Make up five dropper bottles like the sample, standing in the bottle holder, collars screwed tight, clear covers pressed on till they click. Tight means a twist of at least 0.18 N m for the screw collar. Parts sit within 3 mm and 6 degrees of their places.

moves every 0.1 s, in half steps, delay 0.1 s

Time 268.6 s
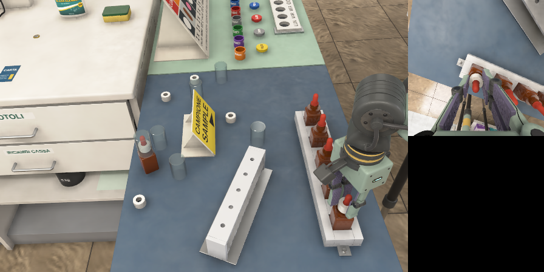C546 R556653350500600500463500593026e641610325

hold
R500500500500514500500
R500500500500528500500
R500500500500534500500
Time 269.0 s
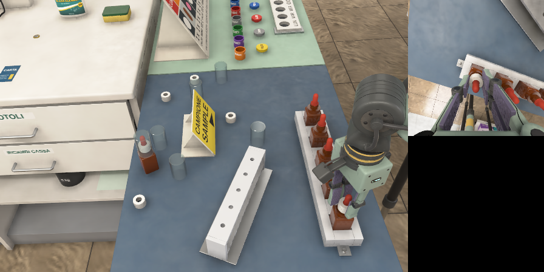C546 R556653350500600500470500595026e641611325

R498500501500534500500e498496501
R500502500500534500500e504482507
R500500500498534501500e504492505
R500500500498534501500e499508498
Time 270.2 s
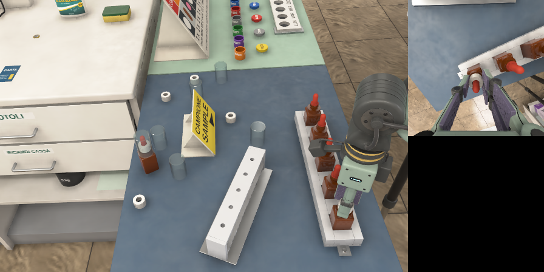C546 R556653351500600499546501589026e640612324

R501502502500532500500e502492504
R500502500502520499500e500502500
R500500500502508499500e499502498
hold
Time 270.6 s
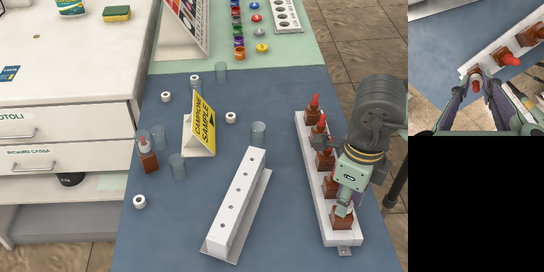C546 R556654351500600500562500579026e641611325

hold
R502500499500514500500
R502500499500528500500
R500502500499534498500e500498500
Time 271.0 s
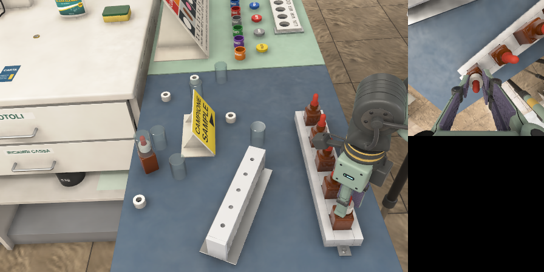C546 R556654351499600499565501576026e641612324

R500502500499534498500e504482507
R502500499500534500500e504492503
R502500499500534500500e498510496
R502502499500536500500e496514495
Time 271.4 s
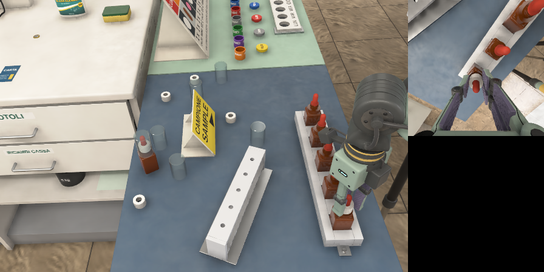C546 R556654351499600500584501554026e641611325

R501502502499534498500e500498500
R501502502499534498500e503484505
R502502499502534499500e504494503
R502502499502534499500
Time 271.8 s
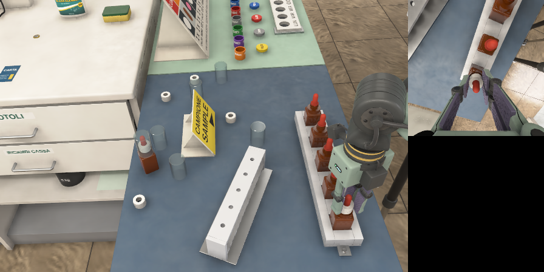C546 R556654351499600499595501530026e641611325

R500502500500534500500
R501502502499534498500e498498501
R500502500499534498500e504484507
R502502499500534500500e504494503
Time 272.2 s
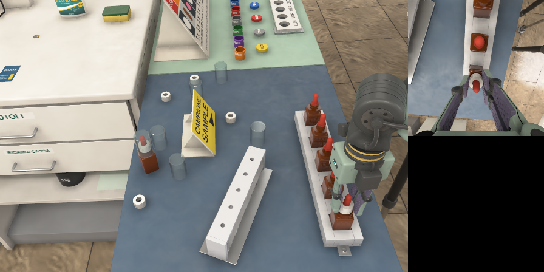C546 R556654351500600499600501504026e641612324

R502500499500532500500e500508496
R502500499500520500500
hold
hold
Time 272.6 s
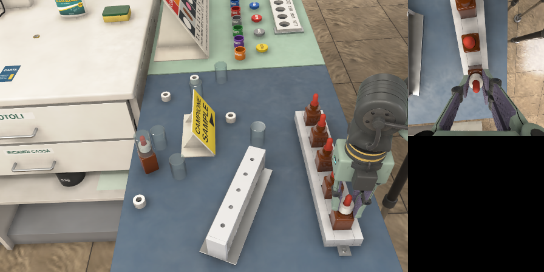C546 R557654351499600500599501486026e641612324

R500502500499514498500
R500502500499530498500e499494503
R502502499502534499500e506482508
R503502501500534500500e506494504
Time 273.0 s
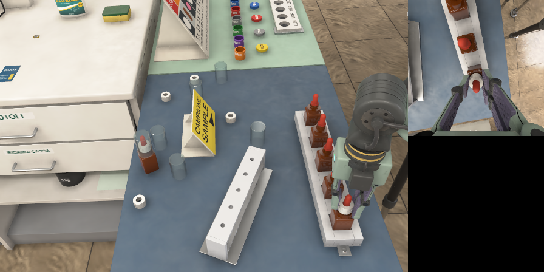C546 R557654351499600500596500472026e641612324

R502502499500534500500e498508496
R502502499499534498500e493514495
R502502499499534498500e498498501
R500500500499534498500e504484507
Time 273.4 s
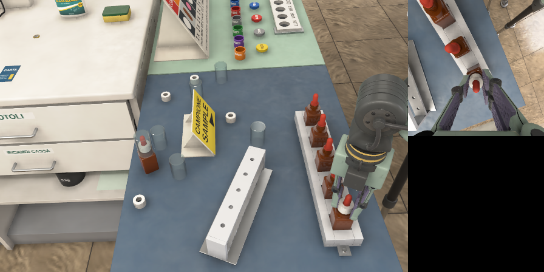C546 R557654351499600500586501448026e641613324

R500500500499536498500e501492502
R500500500500536500500e496508495
R500502500500536500500e495514494
R500502500500534500500e499502498
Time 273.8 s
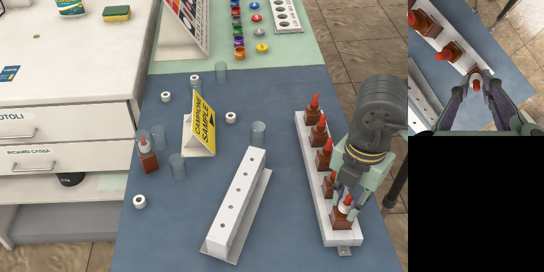C546 R557654350499600500570501428026e641612324

R500500500500520500500e501494502
R502500499500508500500e501496502
hold
hold
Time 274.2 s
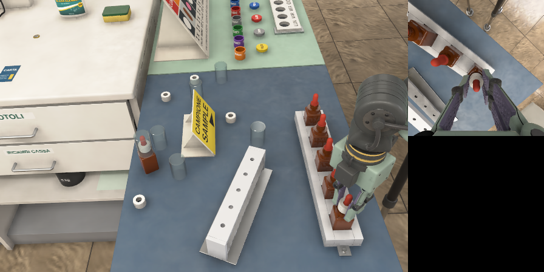C546 R557654350499600500560501420025e641612324

R500502500499514498500
R500502500499530498500e499496503
R502500499500536500500e506484508
R502500499500538500500e505494502
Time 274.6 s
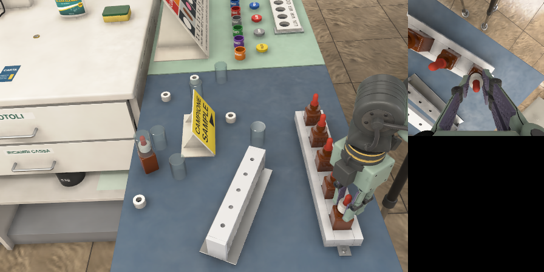C546 R557654350500600500551500414026e641612324

R502500499500538500500e497508495
R500500500500538500505e492518493
R500500500500536500500
R500500500500536500500
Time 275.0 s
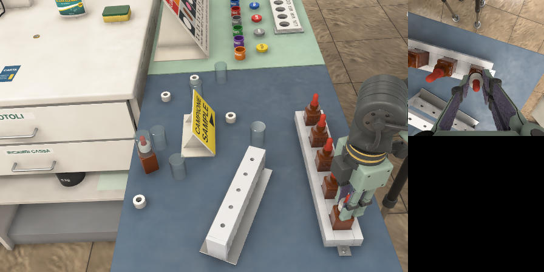C546 R557654350499600500522500403026e641613324

R502500499500538500500
R503502501499538498500
R503502501499536498500
R500502500500534500500
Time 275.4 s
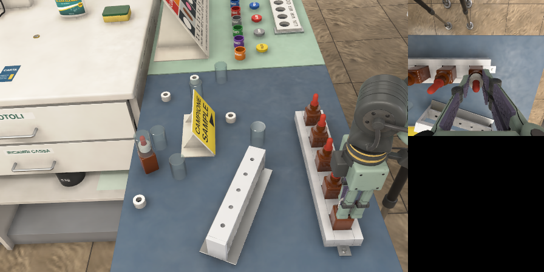C546 R557654350500600500495500400026e639618322

R500502500500522500500
hold
hold
R500502500502502499516
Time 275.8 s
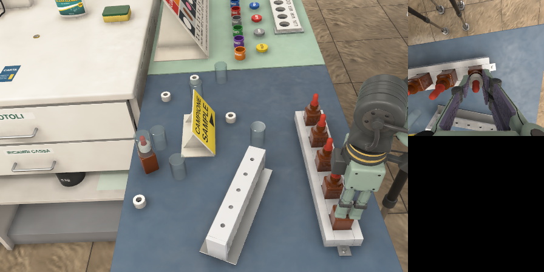C546 R557654350500600500483500401025e638620322

hold
R501502502500502500500
hold
hold
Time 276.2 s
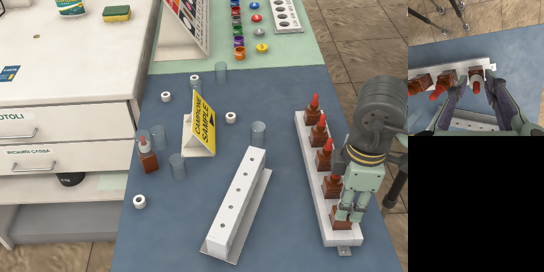C546 R557654350500600500482500402041e638620322

hold
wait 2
R500484500500494500500e503482505
R501466502500488500500
R501448502500480500500
